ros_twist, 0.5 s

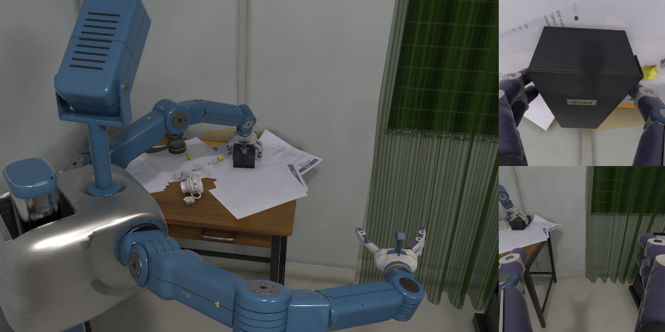R 611 -452 240, 71 70 -6, 70 -71 7, 126, tips 0 -75 146, 12 74 147, -12 74 147. L 770 386 52, 30 39 -87, -79 62 1, 105, tips 0 62 146, 12 -60 147, -12 -60 147. Camera -249 -1022 978, 52 70 -49, 81 -59 2

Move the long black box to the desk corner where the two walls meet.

right_twist: {linear: {x: 0.000, y: 0.000, z: 0.000}, angular: {x: 0.00, y: 0.00, z: 0.00}}
right_gripper: {position: 0.126}
right_thumb: {thumb_x: 0.000, thumb_y: 0.000, thumb_z: 0.000}
right_index: {index_x: 0.000, index_y: 0.000, index_z: 0.000}
right_middle: {middle_x: 0.000, middle_y: 0.000, middle_z: 0.000}
left_twist: {linear: {x: 0.015, y: 0.018, z: -0.028}, angular: {x: 0.01, y: 0.00, z: 0.00}}
left_gripper: {position: 0.068}
left_thumb: {thumb_x: 0.000, thumb_y: -0.020, thumb_z: 0.000}
left_index: {index_x: 0.000, index_y: 0.019, index_z: 0.000}
left_middle: {middle_x: 0.000, middle_y: 0.019, middle_z: 0.000}
